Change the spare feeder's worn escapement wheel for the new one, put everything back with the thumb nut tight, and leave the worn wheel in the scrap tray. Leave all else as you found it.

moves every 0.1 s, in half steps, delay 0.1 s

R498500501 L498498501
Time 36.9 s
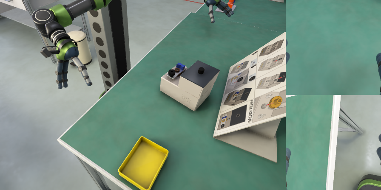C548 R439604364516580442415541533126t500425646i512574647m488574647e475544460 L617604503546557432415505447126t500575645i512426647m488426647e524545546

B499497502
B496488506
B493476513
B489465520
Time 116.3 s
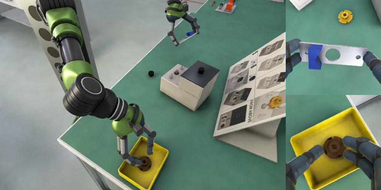C548 R501615302534582454419500441028t500477646i512522646m488522647e435545393 L551595430547580463415529455090t500553646i512446647m488446647e464545501

R507428506502498504500
R518408512504496505500
R530396520
R545390531504496500500
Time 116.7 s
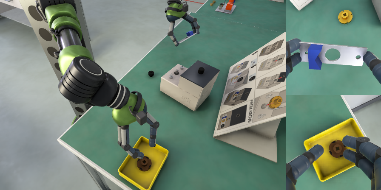C548 R503602303533583455420500440028t500477646i512522646m488522647e434545395 L551595430547580463415529455090t500553646i512446647m488446647e464545501

R559396542504494498500
R573406554504492494500
R579418564505492491500
R583432574507490486500
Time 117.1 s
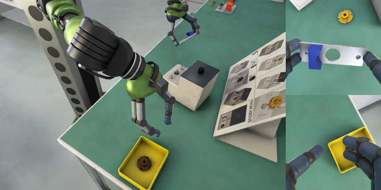C548 R514585310535584458422502438028t500477646i512522646m488522647e434545395 L551595430547580463415529455090t500553646i512446647m488446647e464545501

R583442580508490484500
R584454586508490484500
R584462593510490483500
R582472598510488483500
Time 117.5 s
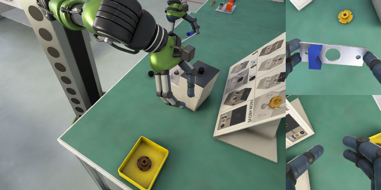C548 R529575323544582464426511434028t500477646i512522646m488522647e434545395 L551595430547580463415529455090t500553646i512446647m488446647e464545501

R579478601513488484500
R575486605514488486500
R572492609514488488500
R566500611514490492500
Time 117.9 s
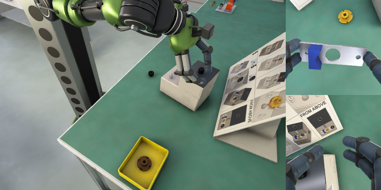C548 R543572341553580473431522431028t500477646i512522646m488522647e433545396 L551595431547580463415529455090t500553646i512446647m488446647e464545501

R563506614514490496500
R560512616516490502500
R556518618516490506500
R550528618514492512500
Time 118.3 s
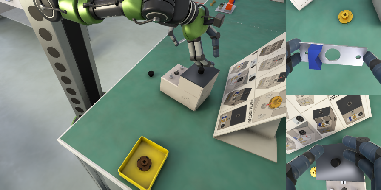C548 R554573361555582483436528429028t500477646i512522646m488522647e434545395 L551595431547580463415529455090t500553646i512446647m488446647e464545501

R545534618513492516500
R540544616511492521500
R535552613511494526500
R528566608509494533500
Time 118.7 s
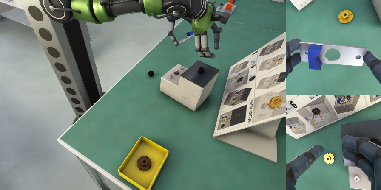C548 R562580381547588491436527428028t500477646i512522646m488522647e440545393 L551595431547580463415529455090t500553646i512446647m488446647e464545501

R522576599509494537500
R516588584506494541500
R512594569504496542500
R508596551504496542500
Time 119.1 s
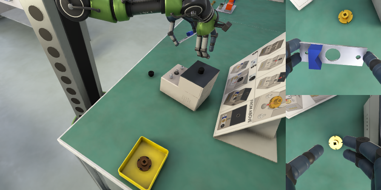C548 R566594397526596496433515427028t500477646i512522646m488522647e451544393 L551595431547580463415529455090t500553646i512446647m488446647e463545501

R506592534505496539500
R503576518505498533500
R499556509504498524500
R497532503
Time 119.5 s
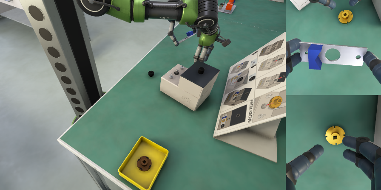C548 R567610403504600499433502426028t500477646i512522646m488522647e466540394 L551595431547580463415529455090t500553646i512446647m488446647e463545501

hold
R498502501501500502500
R498498501
hold
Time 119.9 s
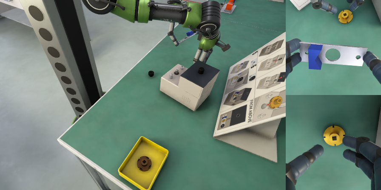C548 R566612403500600500433500426028t500477646i512522646m488522647e470539393 L551595431547580463415529455090t500553646i512446647m488446647e463545501

R498502501
R500514500
R500530500
R500538500
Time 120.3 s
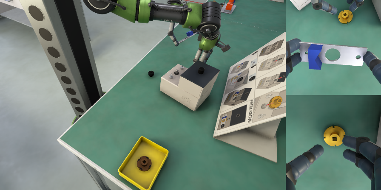C548 R567614403499600500433500426028t500477646i512522646m488522647e470538393 L551595431547580463415529455090t500553646i512446647m488446647e463545501

R500540500
R497538499
R496534500
R497522499
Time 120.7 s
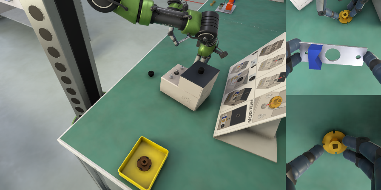C548 R567621403499600500433500426028t500477646i512522646m488522647e473537393 L551595431547580463415529455090t500553646i512446647m488446647e463545501

hold
hold
hold
R498500501t500505499i500497500m500496500
Rt500506499i500496500
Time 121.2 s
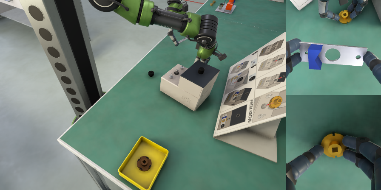C548 R567623403500600500433500426028t500477646i512522646m488521646e474537393 L551595431547580463415529455090t500553646i512446647m488446647e463545501

Rt500506500i500496500m500495500
Rt500504500i500496500m500496500
Rt500499500i500496500m500496500
Ri500496500m500496500
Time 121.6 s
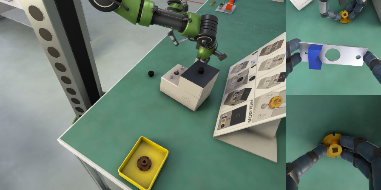C548 R567623403500600500433500426019t500482646i512518646m488517646e474537393 L551595431547580463415529455090t500553646i512446647m488446647e463545501

Ri500496500m500499500
Ri500496500m500501500
Ri500496500
Rt500501500i500499500m500499500
Rt500506498i500497499m500496499
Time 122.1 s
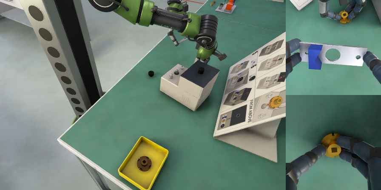C548 R567623403500600500433500426017t500480645i512513646m488516646e474537393 L551595431547580463415529455090t500553646i512446647m488446647e463545501

Rt500510497i500494498m500492498
R498498501t500511496i500493497m500492497
R498488501
R497474499
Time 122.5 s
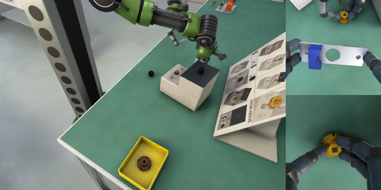C548 R567623403500600500433500426015t500481645i512513646m488514646e474537393 L551595431547580463415529455090t500553646i512446647m488446647e463545501

R497452499498500496500i500494498m500493498
R495430498500500494500
R490406498501500491500
R484384494501500491500
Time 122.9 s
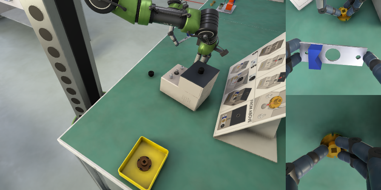C548 R567616403501600500433501426011t500484644i512511645m488513646e470538393 L551595431547580463415528455090t500553646i512446647m488446647e463545501

R475372487501500493500
R463370479500500494500
R449376467
R435388458
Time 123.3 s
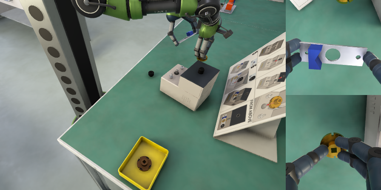C548 R563596401507600500433505426011t500484644i512511646m488513646e461541393 L551595431547580463415528455090t500553646i512446647m488446647e463545501

R419412447
R405442438500500504500
R401486435500500506500
R406526437499502509500
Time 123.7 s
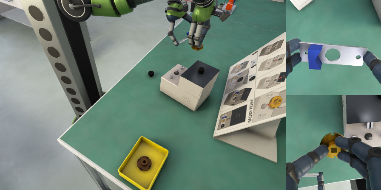C548 R551580393508600500433505426011t500484644i512511646m488513646e451544392 L551595431547580463415528455090t500553646i512446647m488446647e463545501

R425566451499502509500
R447586466499500509500
R470582480499500509500
R485562491
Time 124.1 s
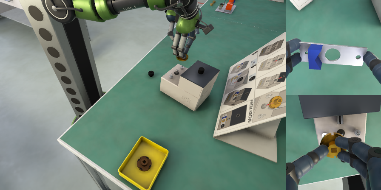C548 R537588384503600500432502426011t500484644i512511646m488513646e441545393 L551595431547580463415529455090t500553646i512446647m488446647e463545501

R494534496
R496514500
hold
hold
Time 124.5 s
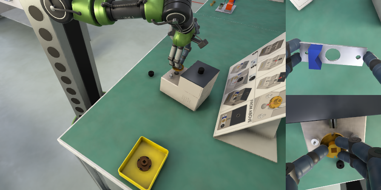C548 R536596382500600500432500426011t500484644i512511646m488513646e440545393 L551595431547580463415529455090t500553646i512446647m488446647e464545501

hold
R498500501
R498502501
R498506501
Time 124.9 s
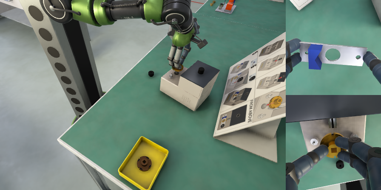C548 R535596382500600500432500426011t500484644i512511646m488513646e440545393 L551595431547580463415529455090t500553646i512446647m488446647e463545501

R498506501
R497508499
R497506499
R497506499
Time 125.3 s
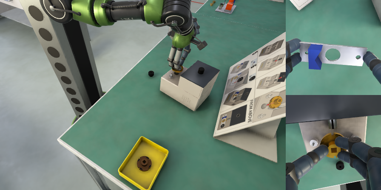C548 R535598382500600500432500426011t500484644i512511646m488513646e440545393 L551595431547580463415529455090t500553646i512446647m488446647e463545501

R498504501
R498504501
R499506503
R498510501
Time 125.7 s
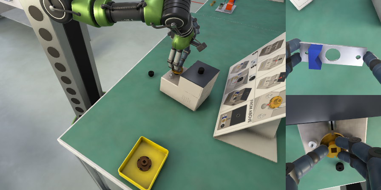C548 R535599382500600500432500426011t500484644i512511646m488513646e440545393 L551595431547580463415529455090t500553646i512446647m488446647e463545501

R498512501
R498512501
R498510501
R498510501
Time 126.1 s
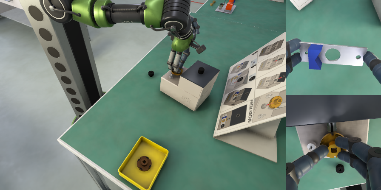C548 R535601382500600500432500426011t500484644i512511646m488513646e440545393 L551595431547580463415529455090t500553646i512446647m488446647e463545501

R498508501
hold
hold
Rt500505499i500496499m500494498
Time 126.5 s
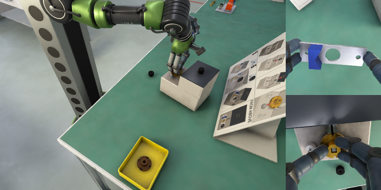C548 R535602382500600500432500426011t500484644i512511645m488513646e440545393 L551595431547580463415529455090t500553646i512446647m488446647e463545501

Rt500502499i500499499m500498499
Rt500499500i500501500m500501500
Rt500498500i500502500m500502500
Rt500497500i500503500m500504500
R498498501i500503500m500503500
Rt500498500
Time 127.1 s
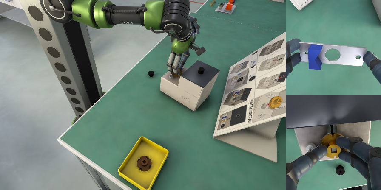C548 R535602382500600500432500426015t500482644i512513646m488514646e440545393 L551595431547580463415529455090t500553646i512446647m488446647e464545501

Rt500498500m500502500
Rt500499500i500504500m500503500
Rt500500501i500504501m500503501
R498494501t500500501i500504501
R498484501
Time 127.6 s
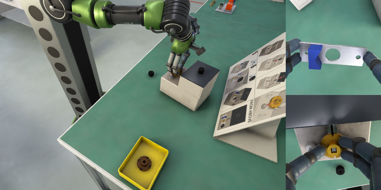C548 R535602382500600500432500426021t500480645i512517646m488518646e440545393 L551595431547580463415529455090t500553646i512446647m488446647e464545501

R498472501t500499500m500501500 L497498499501500502500
R498462501498500494500i500501500 L494498485502498506500
R499454498495500489500 L488498466503494512500
R502442490493500477500 L481498439504488520500
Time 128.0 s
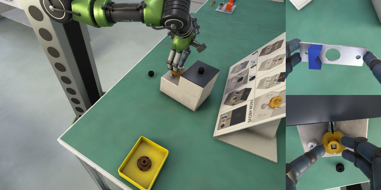C548 R536599382501600499432500426023t500479645i512519646m488520646e440545393 L550595430546581463415528455090t500553646i512446647m488446647e464545500

R508430477491500467500 L471498415503482527500
R513424458488500462500 L466498393501478532500
R518426438485500459500 L462500384501476534500
R519434416482500462500 L461500382504476535500
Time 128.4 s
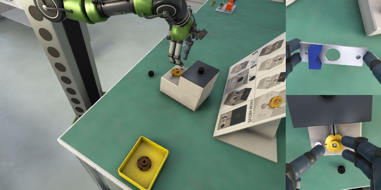C548 R537588379517598494433508426024t500479645i512520646m488520646e434545395 L546595417537587469417517448090t500553646i512446647m488446647e471545495

R520444398481502465500 L464502387508476536500
R513456386481502471500 L468502398514478533500
R505468378481502475500 L473502409518480533500
R494478377480502484500 L476504421522482532500
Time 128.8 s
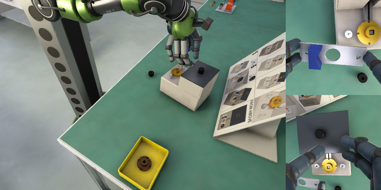C548 R541577362538591484435514425024t500479645i512520646m488520646e433545396 L540596398522595478423503436090t500553646i512446647m488446647e480542483

R482488375479502491500 L478504431526482530500
R469496379480504498500 L482508442524486527500
R455508382482504503500 L486508456522488521500
R443518390484504504500 L489506474514492514500
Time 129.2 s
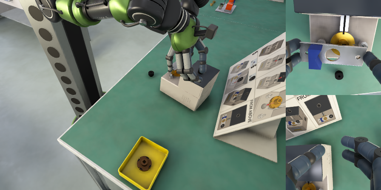C548 R539575340544586474435510425024t500479645i512520646m488520646e436545393 L536598385506600494430500428090t500553646i512446647m488446647e490534468

R435528397485504506500
R426542407485504506500
R425554419486504504500
R431568438487504499500
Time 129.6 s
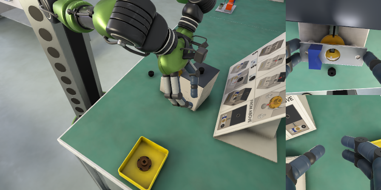C548 R529580321541585466433502425024t500479645i512520646m488520646e437545391 L535599382500600501433500426090t500553646i512446647m488446647e493531462

R445574458488502496500
R465568478490502496500 L501498502
R480552489491502495500
R490530498
